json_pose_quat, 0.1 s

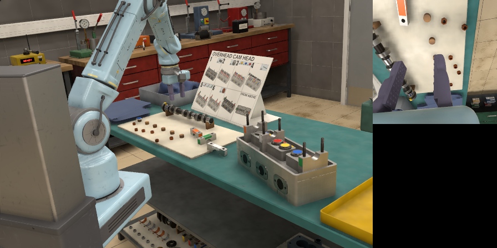R 579 -15 178, 0 0 -100, -89 46 0, 40. Base. Camera -688 -627 535, 87 39 -32, 38 -92 -9
{"arm": {"position": [0.579, -0.015, 0.178], "rotation": [0.002, 0.522, -0.853, 0.000], "gripper": 0.040}, "base": [0.000, 0.000, 0.000]}

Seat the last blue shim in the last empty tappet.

{"arm": {"position": [0.605, 0.030, 0.170], "rotation": [0.000, 0.544, -0.839, 0.001]}}
